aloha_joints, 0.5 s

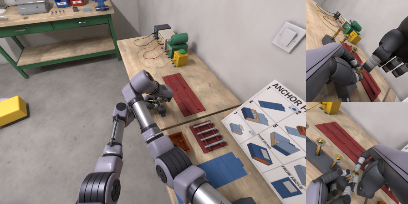R joints 53 -19 51 -50 -101 79, 658 -188 899, 1 0 -100, 24 -97 0, 1, tips 16 34 108, 22 57 110, 5 45 63, -12 43 56, -28 40 51. L joints 52 -19 34 72 -51 -3, 660 -187 871, -25 -96 -15, -97 25 0, 2, tips 14 -39 124, 21 -55 125, 5 -57 125, -12 -43 56, -28 -40 51. Torso joints 350. Base. Head -16 52. Camera 233 -22 1457, 60 -17 -78, -27 -96 0
[0.904, -0.331, 0.587, 1.248, -0.894, -0.060, 0.02, 0.014, -0.039, 0.124, 0.021, -0.055, 0.125, 0.005, -0.057, 0.125, -0.012, -0.043, 0.056, -0.028, -0.040, 0.051, 0.929, -0.335, 0.892, -0.865, -1.763, 1.387, 0.01, 0.016, 0.034, 0.108, 0.022, 0.057, 0.110, 0.005, 0.045, 0.063, -0.012, 0.043, 0.056, -0.028, 0.040, 0.051, 0.350, 0.000, 0.000, 0.000, -0.273, 0.902]

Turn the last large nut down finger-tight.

[0.892, -0.325, 0.613, 1.234, -0.905, -0.043, 0.00, 0.017, -0.055, 0.118, 0.021, -0.047, 0.122, 0.005, -0.046, 0.120, -0.012, -0.043, 0.056, -0.027, -0.040, 0.051, 1.107, -0.322, 0.543, -0.772, -1.887, 1.829, 0.00, 0.016, 0.038, 0.106, 0.022, 0.052, 0.108, 0.005, 0.045, 0.063, -0.012, 0.042, 0.056, -0.028, 0.040, 0.051, 0.350, 0.000, 0.000, 0.000, -0.274, 0.902]
